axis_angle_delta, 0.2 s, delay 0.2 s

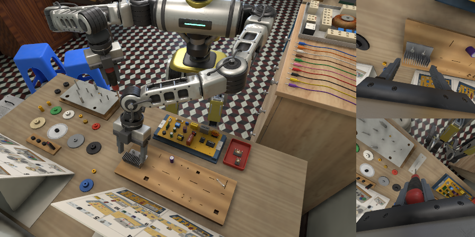R 328 -249 188, 0 0 -100, -61 79 0, 29. L 526 -127 48, 33 -7 -94, 21 98 0, 77. Base. Camera 838 124 673, -61 -17 -77, -24 97 -2

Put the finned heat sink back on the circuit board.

right position: 0.0 0.0 0.0; gripper: 0.0
left position: 0.2 -0.1 -1.9
base: 0.0 0.0 0.0
